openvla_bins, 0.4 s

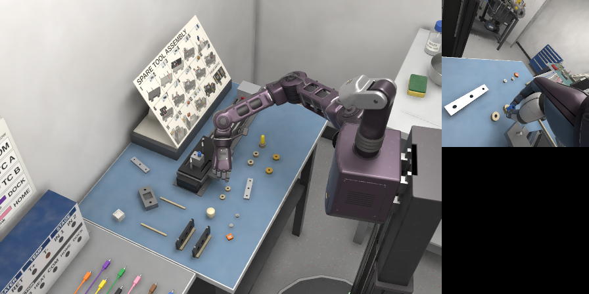R 20 103 1861, 2 70 72, -1 72 -70, 0, tips 12 30 105, 13 49 106, 6 37 55, -8 35 50, -18 34 46. Base. Camera 2391, -2 -66 -75

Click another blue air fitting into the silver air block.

89 71 103 127 158 163 0 128 128 128 128 128 128 128 128 128 128 128 128 128 128 128 128 128 128
